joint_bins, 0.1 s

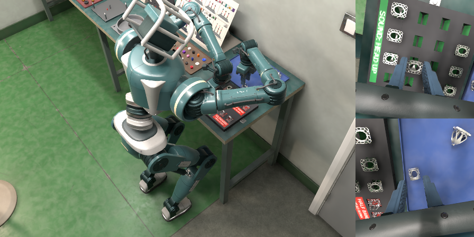R joints 96 39 -97 107 -86 86 -34, 435 -139 53, 0 0 -100, 98 20 0, 30. L joints 112 -18 -103 94 -65 85 15, 261 -107 63, 0 27 -96, 100 0 0, 28. Torso joints 263. Base. Camera -522 -972 1343, 34 52 -78, 79 -61 -7

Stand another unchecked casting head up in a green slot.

125 128 127 129 125 126 129 70 125 126 125 126 127 128 126 54 128 128 128 128
